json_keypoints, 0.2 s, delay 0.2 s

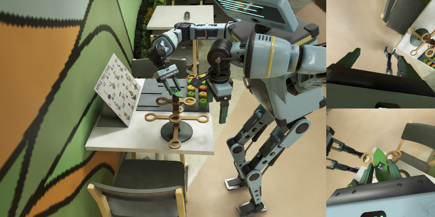R 489 -41 1005, -29 60 -74, 90 43 -1, 41. L 435 349 1177, 0 0 -100, 0 -100 0, 110. Base. Camera 726 1023 1749, -12 -78 -61, -98 20 -5
{"right": {"points": [524.1, -113.2, 1094.6, 461.9, -53.8, 1005.6, 516.9, -27.9, 1005.3]}, "left": {"points": [435.1, 349.3, 1296.5, 435.1, 284.2, 1176.5, 435.0, 414.2, 1176.5]}, "base": [0.0, 0.0, 0.000]}

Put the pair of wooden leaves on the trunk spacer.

{"right": {"points": [524.8, -112.9, 1090.1, 454.4, -57.6, 1001.2, 524.5, -23.7, 1000.9]}, "left": {"points": [435.2, 349.7, 1296.4, 435.2, 284.6, 1176.5, 435.0, 414.6, 1176.3]}, "base": [0.0, -0.1, 0.000]}
